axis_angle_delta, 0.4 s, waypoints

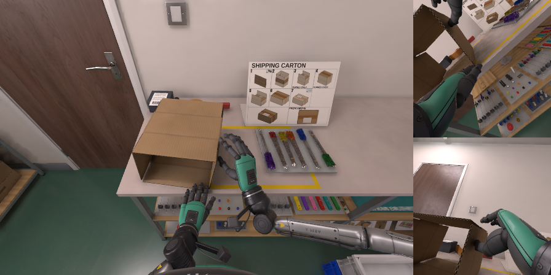R 433 -50 980, 78 56 -27, 41 -14 90, 56, tips 17 28 124, 22 94 128, 4 105 127, -14 106 123, -28 103 103. L 306 23 786, 24 -3 -97, -96 15 -24, 29, tips 55 -104 74, 27 -144 96, 4 -153 102, -18 -145 98, -40 -120 88. Base. Head 0 45. Camera 93 0 1417, 69 0 -73, 0 -100 0

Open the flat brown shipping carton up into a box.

right position: 1.5 0.7 -0.8; rotation: 0.75 0.56 -0.35 7.5; gripper: 5.5; thumb: 0.0 0.0 0.0; index: 0.0 0.2 -0.1; ring: 0.0 0.0 0.0; little: 0.0 0.1 -0.1
left position: -0.3 0.0 -0.7; rotation: 0.02 1.00 -0.06 2.3; gripper: 1.5; thumb: 0.0 0.0 0.0; index: 0.0 0.0 0.0; middle: 0.1 1.5 1.3; ring: 0.0 0.0 0.0; little: -0.1 -0.2 -0.3
base: -0.1 0.0 0.0
